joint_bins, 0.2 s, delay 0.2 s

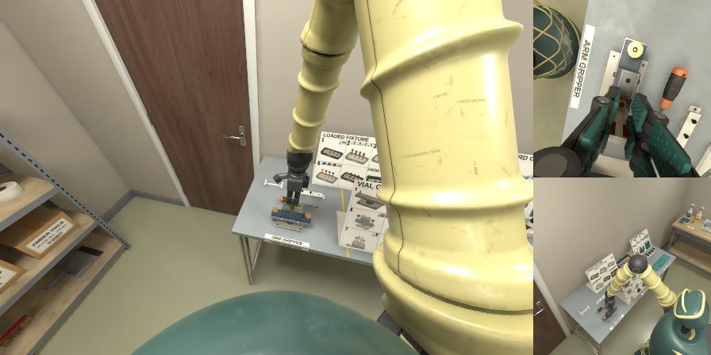R joints 145 -2 -4 128 13 -17 -77, 575 -247 170, 0 -1 -100, 88 -47 1, 17. Torso joints 775. Camera 131 -21 749, 71 -18 -68, -24 -97 0

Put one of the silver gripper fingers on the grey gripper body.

128 128 128 128 128 128 128 0 128
